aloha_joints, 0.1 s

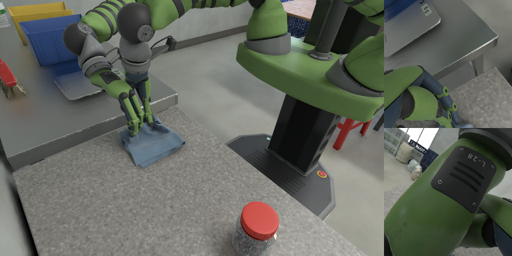R joints 36 80 69 74 -36 58 -74, 703 -85 837, -1 34 -94, -2 94 34, 0, tips 15 32 146, 27 42 143, 8 46 145. L joints -52 75 -47 69 -134 -58 95, 642 -98 832, -1 42 -91, -3 91 42, 0, tips 9 -33 146, 23 -39 143, 6 -47 147. Torso joints 433. Camera 897 365 1238, -51 -58 -64, -78 63 4
[-0.905, 1.306, -0.822, 1.200, -2.330, -1.021, 1.666, 0.00, 0.009, -0.033, 0.146, 0.023, -0.039, 0.143, 0.006, -0.047, 0.147, 0.635, 1.389, 1.201, 1.284, -0.627, 1.020, -1.299, 0.00, 0.015, 0.032, 0.146, 0.027, 0.042, 0.143, 0.008, 0.046, 0.145, 0.433]

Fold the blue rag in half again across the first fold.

[-0.905, 1.308, -0.822, 1.198, -2.330, -1.022, 1.668, 0.00, 0.017, -0.062, 0.142, 0.018, -0.027, 0.135, 0.005, -0.033, 0.138, 0.635, 1.389, 1.201, 1.283, -0.626, 1.021, -1.300, 0.00, 0.017, 0.064, 0.141, 0.019, 0.029, 0.136, 0.005, 0.034, 0.138, 0.433]
